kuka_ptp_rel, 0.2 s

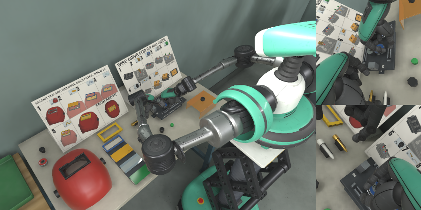R joints 74 2 -96 86 38 -65 69, 433 183 102, -1 1 -100, 89 45 0, 1, tips 15 36 124, 16 58 125, 7 44 74, -10 40 66, -21 39 60. L joints 61 85 -73 110 104 -47 -37, 424 304 156, 0 1 -100, -60 80 0, 36, tips 15 -12 124, 15 -81 126, 6 -44 74, -10 -40 66, -21 -39 59. Torso joints 366. Base. Camera -219 730 1032, 55 -41 -73, -60 -80 0

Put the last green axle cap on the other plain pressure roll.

R: PTP_REL {A1 -0.56, A2 -0.16, A3 -0.39, A4 0.50, A5 -0.83, A6 -0.30, A7 0.85}
R: GRIP(9.0)
R: SET_thumb({thumb_x -0.3, thumb_y -7.9, thumb_z 0.7})
R: SET_index({index_x -1.1, index_y 7.0, index_z 0.4})
L: PTP_REL {A1 0.00, A2 -0.11, A3 0.00, A4 -0.16, A5 0.03, A6 -0.04, A7 -0.06}
